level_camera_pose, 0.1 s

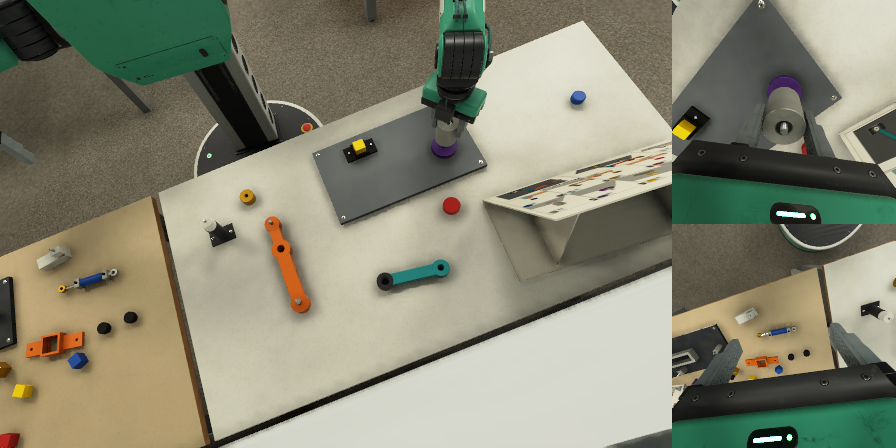R -698 571 350, 0 100 0, 97 0 23, 110. L 128 788 496, 0 100 -1, 85 -1 -53, 46. Camera 891, -13 93 34, 99 14 0
R325643337500600500597500523110 L532697374500600499585499447046

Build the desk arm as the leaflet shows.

R325643338500600500597500523110 L532698374500600499585500447036
